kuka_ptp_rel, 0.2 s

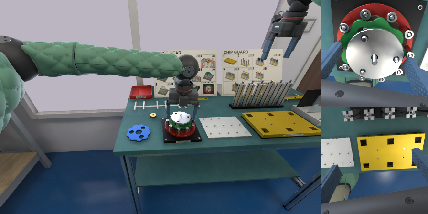R joints -3 115 16 98 117 -97 14, 613 -643 299, 0 0 -100, 0 -100 0, 110. L joints 106 8 -95 107 104 -83 79, 577 -217 79, 0 0 -100, -30 -96 0, 96. Torso joints 445. Base. Camera 147 -27 425, 82 -19 -54, -23 -97 0

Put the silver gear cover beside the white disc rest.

L: GRIP(70.3)
